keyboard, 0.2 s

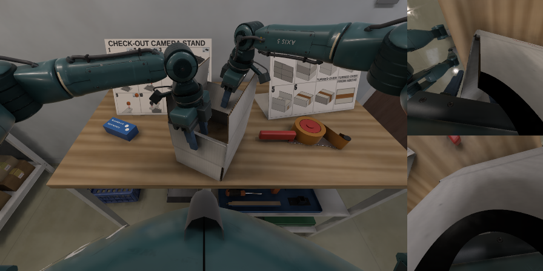R 84 356 490, -16 98 8, -45 0 -89, 52. L -13 355 311, 16 98 -8, 45 0 89, 52. Base. Head 0 48. Camera 1354, 0 74 67, 100 0 0

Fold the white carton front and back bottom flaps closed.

R> d3 f1 w4 x5 L> a2 r1 s4 x5
